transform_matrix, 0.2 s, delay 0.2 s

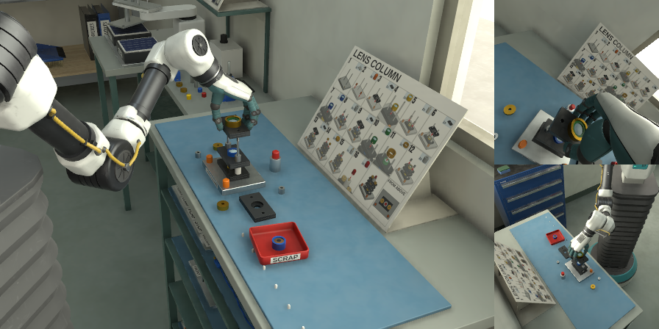R 566 -319 1021, 0 0 -100, 65 -76 0, 45, tips 15 17 124, 21 76 126, 4 76 125, -12 77 122, -28 73 109. Base. Camera -526 -709 1593, 82 27 -51, 31 -95 1
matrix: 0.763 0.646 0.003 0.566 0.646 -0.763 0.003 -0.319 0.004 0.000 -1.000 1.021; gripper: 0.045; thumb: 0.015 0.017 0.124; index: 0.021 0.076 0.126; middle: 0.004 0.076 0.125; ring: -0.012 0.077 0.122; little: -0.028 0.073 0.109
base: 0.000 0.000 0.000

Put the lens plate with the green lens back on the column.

matrix: 0.763 0.646 0.002 0.566 0.646 -0.763 0.002 -0.319 0.003 0.000 -1.000 1.018; gripper: 0.030; thumb: 0.016 0.040 0.119; index: 0.021 0.064 0.124; middle: 0.004 0.070 0.124; ring: -0.013 0.073 0.121
